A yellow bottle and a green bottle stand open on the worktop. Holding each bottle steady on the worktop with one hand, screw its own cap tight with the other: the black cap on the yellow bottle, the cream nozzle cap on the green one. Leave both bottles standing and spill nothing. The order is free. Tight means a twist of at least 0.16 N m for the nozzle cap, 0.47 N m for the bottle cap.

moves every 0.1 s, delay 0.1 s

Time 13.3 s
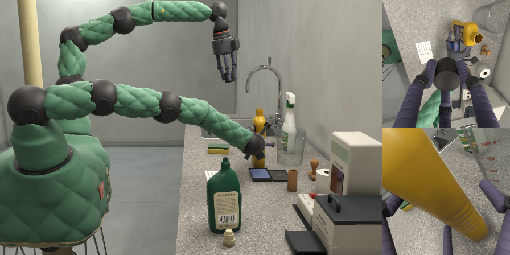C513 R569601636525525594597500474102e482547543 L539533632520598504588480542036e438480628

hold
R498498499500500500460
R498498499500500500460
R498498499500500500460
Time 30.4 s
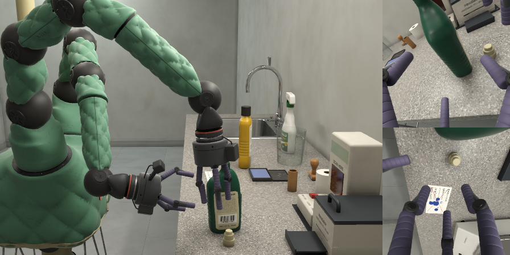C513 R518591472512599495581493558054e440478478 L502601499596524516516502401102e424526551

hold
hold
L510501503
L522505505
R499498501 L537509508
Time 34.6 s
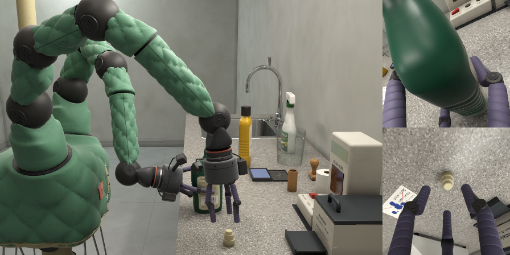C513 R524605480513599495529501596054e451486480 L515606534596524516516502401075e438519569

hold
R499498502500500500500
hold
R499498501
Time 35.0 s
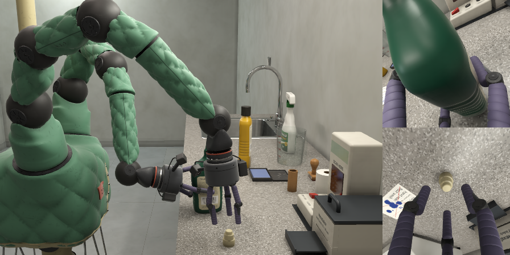C513 R525606480513599494525502597054e451487480 L515606534596524516516502401075e438519569

hold
R499503500501500502500
R500510500501500505500
R501519500502500508500
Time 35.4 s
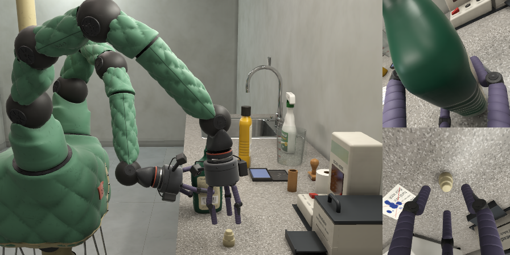C513 R525606480513599495525502597054e452487480 L515607534596524516516502401075e438519569

R502526500502500510500
R502529500502500510500
R501527500
R500522500501500503500
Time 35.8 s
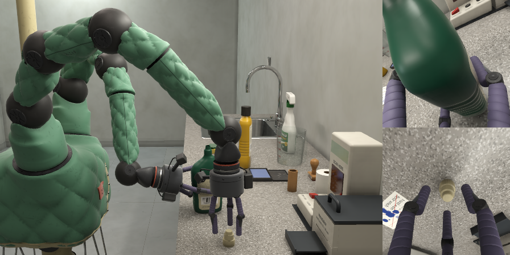C513 R525614480502600497525502597054e459494479 L515606534596524516516502401075e438519569

R498517501
R498512501
hold
hold
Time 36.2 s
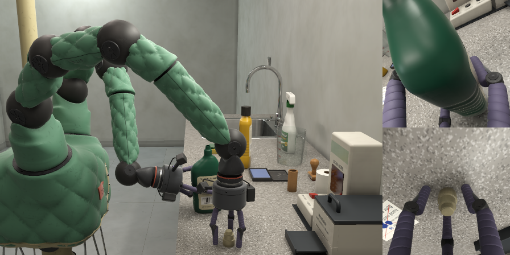C513 R526621480499600498525502597054e462499479 L515606534596524516516502401075e438519569

hold
R499498501500500500460
R499498501500500500460
R499498501500500500460
hold
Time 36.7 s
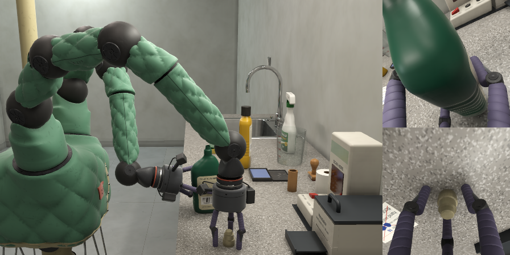C513 R526622480499600498525502597054e462500479 L515606534596524516516502401075e438519569

R499498501500500500460
R499499500500500500460
R499499500500500500490
R499499501499500500490
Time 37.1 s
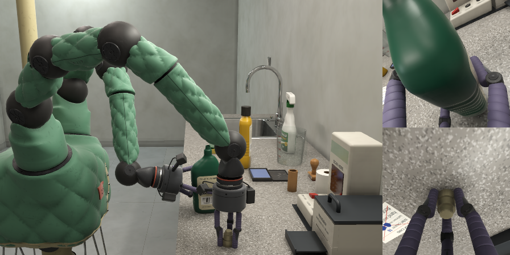C513 R526622480499600499525501597028e462500479 L515606534596524516516502401075e438519569

R499493501499500500490
R499483501
R499469502
R499455505500499500500
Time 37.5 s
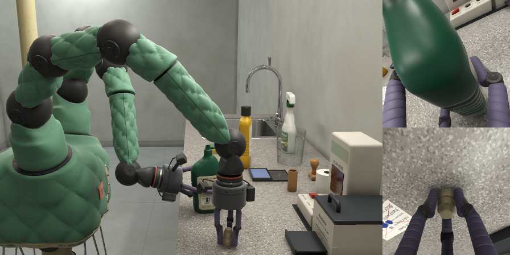C513 R526619480499600498525502597028e462499479 L515606534596524516516502401075e438519569

R497446510500498500500
R495440518500496500500
R494438524500495500500
R493438530500494501500
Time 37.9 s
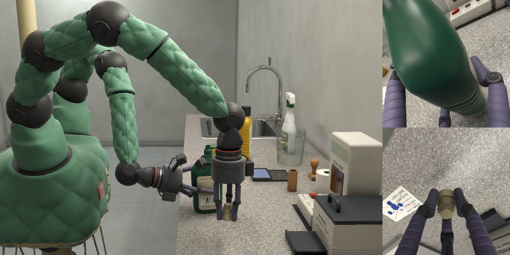C513 R525602483500600498522502597028e456489481 L515606534596524516516502401075e438519569

R492441535501493501500
R490444540501492501500
R489449545500490500500
R488452549500489500500
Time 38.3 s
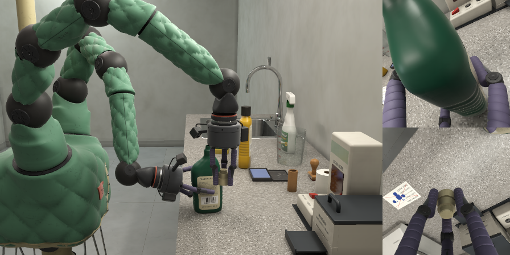C513 R523584494500600498514502599028e449478486 L515607534596524516516502401075e438519569

R487456553500489500500
R486459555501488501500
R486462557501488501500
R486463557500488501500
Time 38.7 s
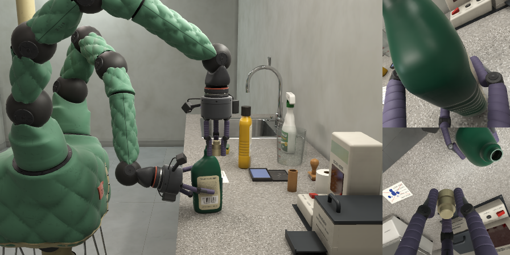C513 R519570511500600498501502600028e443470492 L515607534596524516516501401075e438519569

R487466553500489500500
R489471544500491500500
R492480531501493500500
R495488518
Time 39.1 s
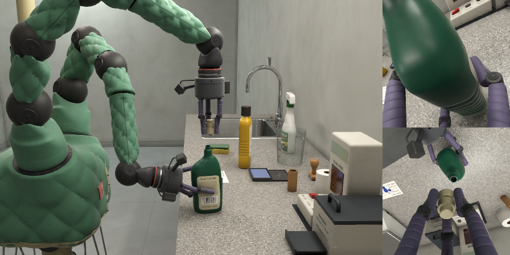C513 R515559527501600497489503599028e439466498 L515607534596524516516501401075e438519569

hold
hold
hold
hold
R498513501
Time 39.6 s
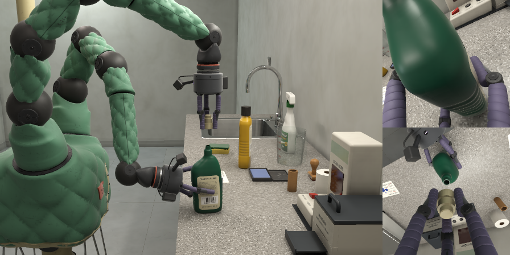C513 R515558530500600499487502599028e439465500 L515606534596524516516502401075e438519569

R498526501501500501500
R497534502
R498531502501500500500
R498526501
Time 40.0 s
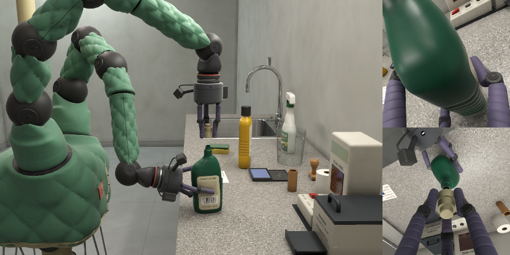C513 R514566530499600499487501599028e441467500 L515607534596524516516502401075e438519569

R498521501
R499518501
R499516501500501500500
R499514501500508500500
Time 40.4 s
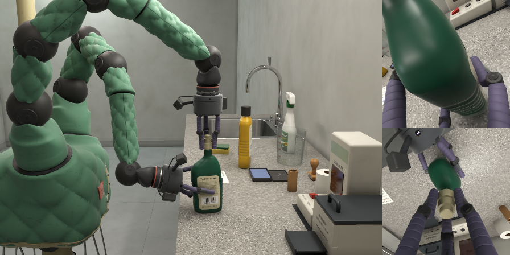C513 R514573530500600500487500599028e444469500 L515606534596524516516502401075e438519569

R498513501500515500500
R498513501500521500500
R497512501500523501500
R497512500500517501500
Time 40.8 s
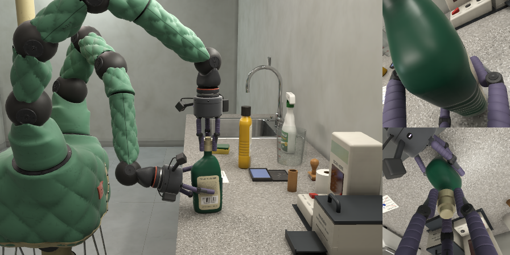C513 R515574531501600500503500600028e445470500 L515607534596524516516501401075e439519569

L499499501
R498512500499504501500
hold
L499499501501500500500
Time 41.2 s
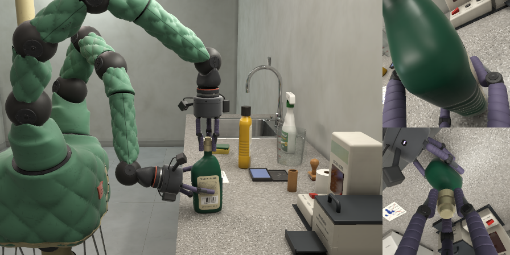C513 R515574530501600500514500599028e445470500 L515607534596524516516501401075e439519569

hold
hold
R497505500500523500500e500507501
R497503500500546500500
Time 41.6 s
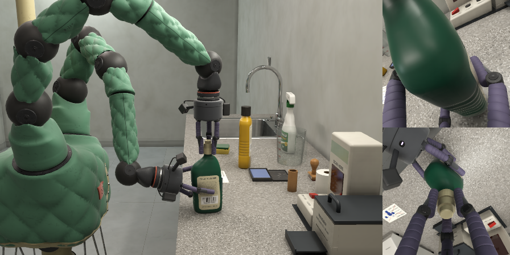C513 R515576531500600500515500599028e446471500 L515607534596524516516501401075e439519569

R497503500499565500500
R498503500499571500500
R498503501499573501500
R498503500499574500500
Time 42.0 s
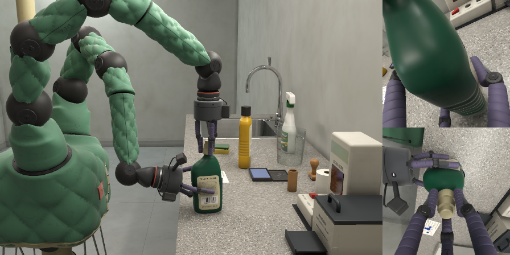C513 R515576531500600501574500567028e445472500 L515607534596524516516501401075e439519569

R498502500499574500500
R498502500499574500500
R498502500499574501500
R498502500499574501500
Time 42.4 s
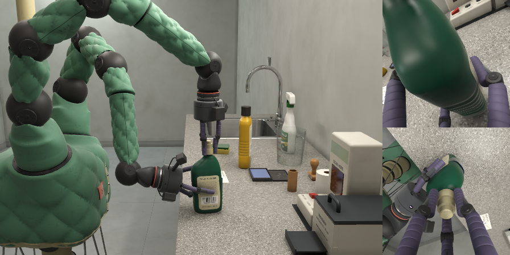C513 R515577531500600501600500490028e444473500 L515607534596524516516501401075e439519569

R498502500499575500500
R497502501499575500500
R497502501499574500500
R498502501500574501500
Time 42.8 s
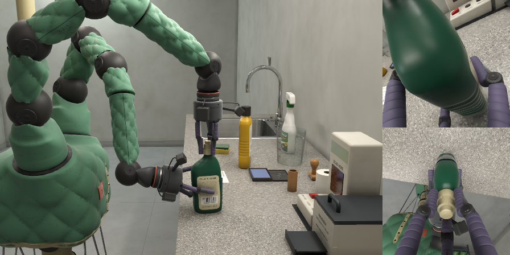C513 R515577531500600501560500420028e444473500 L515607534596524516516501401075e439519569

R498502500500574501500
R498502500500574501500
R497502500500574500500
R497502501499574500500
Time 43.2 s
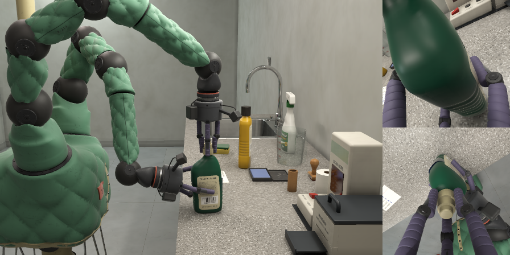C513 R515577530501600501481501402028e443474501 L515607534596524516516501401075e438519569

R498502501499574501500
R498502501500574501500e499508502
R498501500500574500500
R497501500500575500500
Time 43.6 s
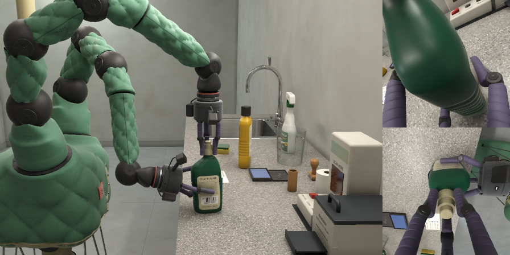C513 R515577531501600500415501447028e443475501 L515607534596524516516501401075e438519569

R498501500500575500500
R498501501500575500500
R498501501500574500500
R498501501499570500515
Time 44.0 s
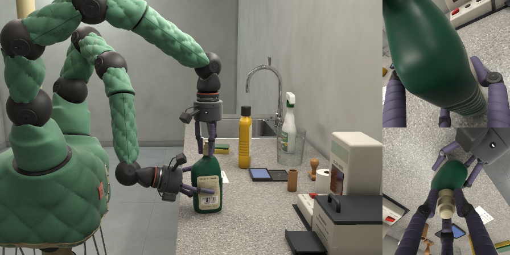C513 R515577530501600500404500528028e442476501 L515607534596524516516501401075e438519569

R498501501499551500513
hold
R498501500500512500500
hold
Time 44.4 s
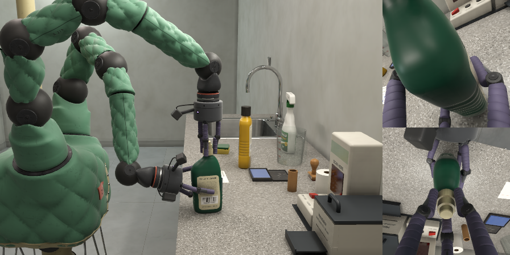C513 R515577531500600500432500573033e442477502 L515607534596524516516501401075e438519569

hold
R499497501500497500500
R499498501500479500500
R499498501500459500500
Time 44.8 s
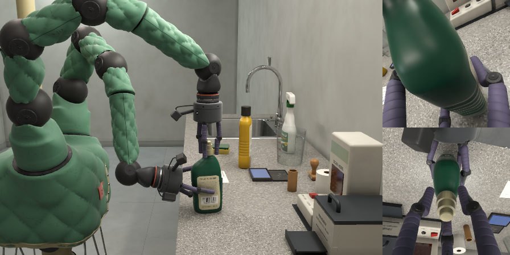C513 R514578530500600500432500573041e442477501 L515607534596524516516501401075e438519569

R498499501500443500500
R499498501500436500500
R499498501500434500500
R499499502500433500500
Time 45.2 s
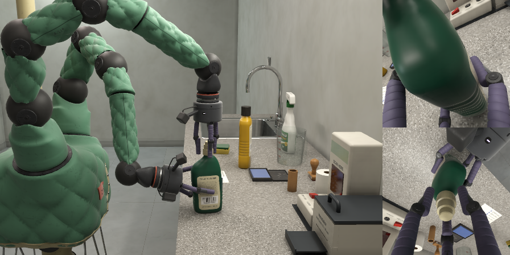C513 R514578530500600500402500520041e442476501 L515607534596524516516501401075e438519569

R499498502500433499500
R499499501500437499500
R499498501500454499500
hold
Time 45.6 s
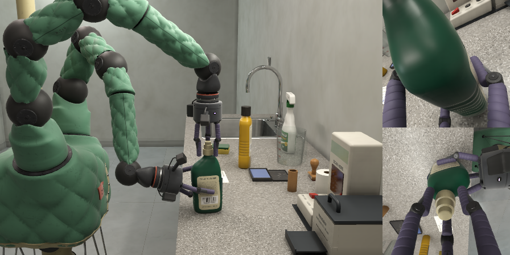C513 R514578530501600500414501450041e443475501 L515607534596524516516501401075e438519569

hold
R499498501500497500460
hold
hold
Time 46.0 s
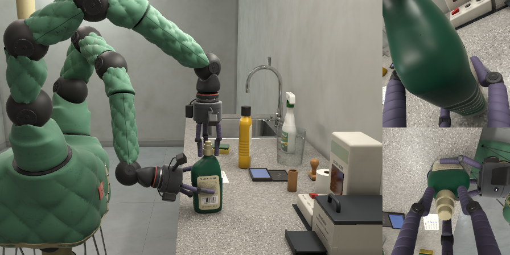C513 R514578530501600501422501437041e443475501 L515607534596524516516501401075e438519569

R499499501
hold
hold
hold
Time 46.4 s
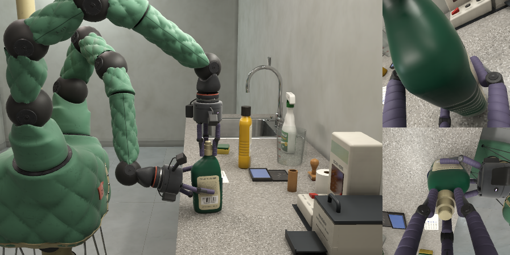C513 R514578530500600501422501437029e443475501 L515607534596524516516501401075e438519569

hold
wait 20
R498499501500503500500
R498499501500517500500
R498499501500534500500
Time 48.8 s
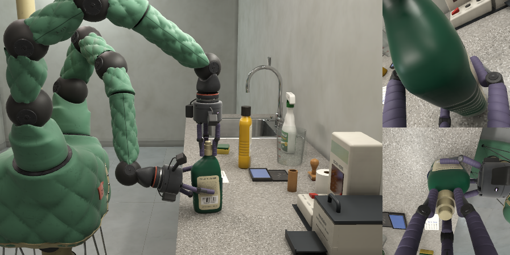C513 R514578530501600501421501439029e443475501 L515607534596524516516501401075e438519569

R499499501500547500500e500506502
R499499501500553500500
R499499501500554500500
R499499501500552500500
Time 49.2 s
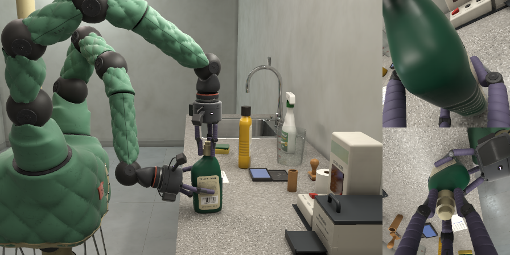C513 R514578530501600500401501485029e442476501 L515607534596524516516501401075e438519569

R499499501500538500500
hold
hold
hold
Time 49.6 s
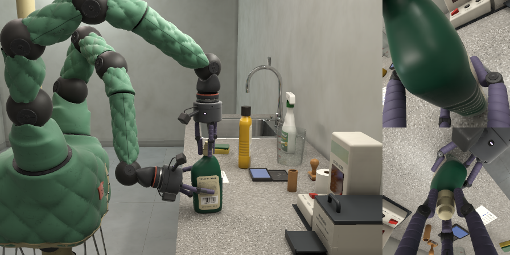C513 R514578531500600500403500524029e442476501 L515606534596524515515501401075e438519569

hold
hold
R499499501500501500519 L499500502501499501521
hold
hold
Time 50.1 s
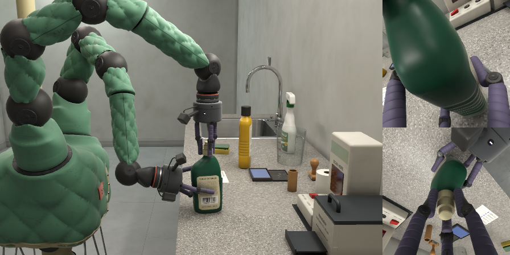C513 R514578530500600500403500525028e442476501 L515607534596524515515501401076e438519569

hold
hold
hold
R497492501 L494496500
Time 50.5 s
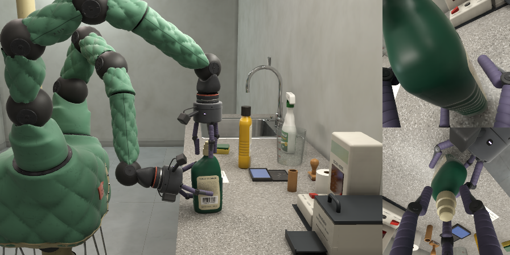C513 R514578530500600500403500525047e442476501 L515607534596524516516502401096e439519569

R495481500499500500500 L484493498
R490468500499500499500 L471488496e490486489
R484456499500500497500 L458484494
R476455498501500492500 L451480494
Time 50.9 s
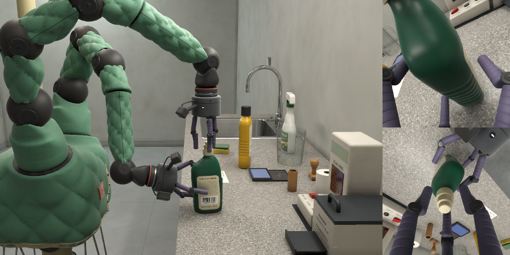C513 R513572530501600500403501525048e439474501 L510605533596524516516502401096e436517568

R468463497502500485500 L447476498
R462474496503500481500 L451476504
R460482496503500478500 L461477511e479473500
R463487496503500479500 L474482512e489479498
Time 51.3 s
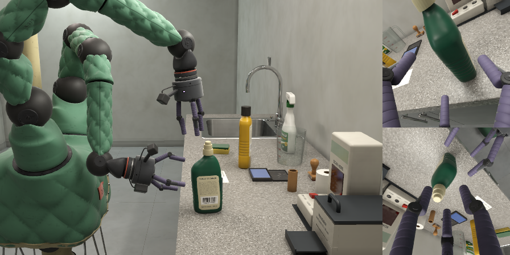C513 R503561529517598502405516526048e422467496 L493598532596524515515502401096e427508565

R470490498503500483500 L487489509
R479493499502500488500
R488496500
L499498502
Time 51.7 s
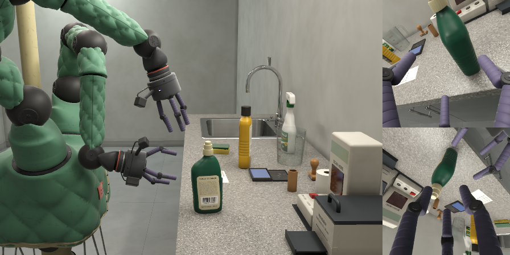C513 R494558528536593504410533526048e401466490 L489595535596524516516502401096e424503565

hold
hold
hold
hold
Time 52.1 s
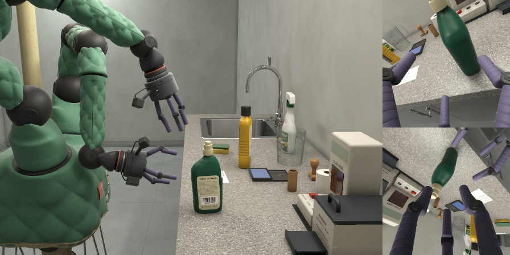C513 R493558528537593505410534527048e399466489 L489595535596524516516502401096e424502565

hold
hold
hold
hold
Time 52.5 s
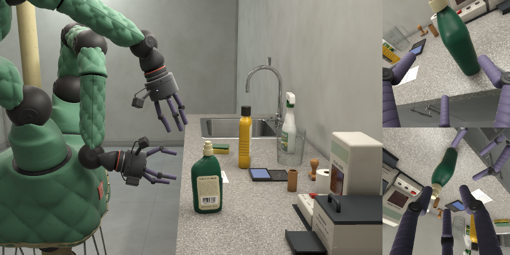C513 R493558528537593505410534527048e399466489 L489595535596524516516502401096e424502565

hold
hold
hold
hold
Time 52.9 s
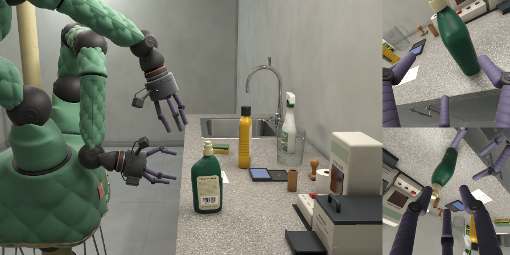C513 R493558528537593505410534527048e399466489 L489595535596524516516502401096e424502565

done
